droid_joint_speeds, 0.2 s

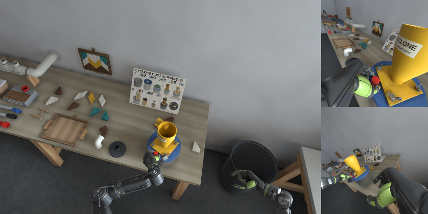R joints -1 58 40 103 113 -82 29, 388 -379 302, 1 89 -47, 100 -1 1, 24, tips 15 20 125, 15 74 126, 6 43 74, -10 40 66, -21 39 60. L joints 63 19 -67 106 12 -99 132, 573 25 185, 56 -43 -71, -61 -79 0, 9, tips 15 -33 124, 15 -68 125, 6 -45 62, -10 -42 56, -22 -42 51. Torso joints 401. Base. Camera 81 88 1314, 60 -7 -80, -1 -100 7

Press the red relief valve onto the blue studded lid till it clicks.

[-0.01, 0.00, 0.01, 0.01, 0.00, -0.01, 0.00, 0.76, 0.000, 0.000, 0.000, 0.000, 0.000, 0.000, 0.000, 0.000, 0.000, 0.000, 0.000, 0.000, 0.000, 0.000, 0.000, 0.01, 0.00, 0.01, 0.01, 0.01, -0.01, -0.01, 1.00, 0.000, 0.000, 0.000, 0.000, 0.000, 0.000, 0.000, 0.000, 0.000, 0.000, 0.000, 0.000, 0.000, 0.000, 0.000, 0.000, 0.000, 0.000, 0.00]
